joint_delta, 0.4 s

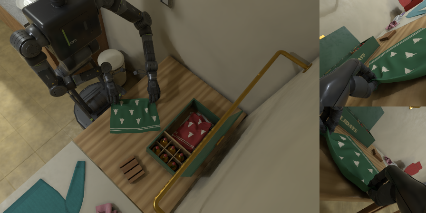R joints 5 5 -71 96 -53 -102 86, 294 -23 787, 28 -27 -92, 85 -38 37, 0, tips 15 43 122, 23 53 126, 4 52 125, -12 43 119, -27 49 109. L joints 17 41 -49 92 51 -15 -9, 454 140 788, 28 -27 -92, -72 57 -39, 0, tips 17 -47 121, 21 -58 127, 4 -50 125, -12 -48 119, -27 -49 110. Torso joints 381. Base. Camera 849 -337 2052, -23 35 -91, 74 67 7

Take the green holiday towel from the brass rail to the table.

R504502498499505499502500t504527485i496479490m501489494r500500500l500500500 L503497497495501500498500t502475486i499526489m500508496r500500500l500500500 B500500500
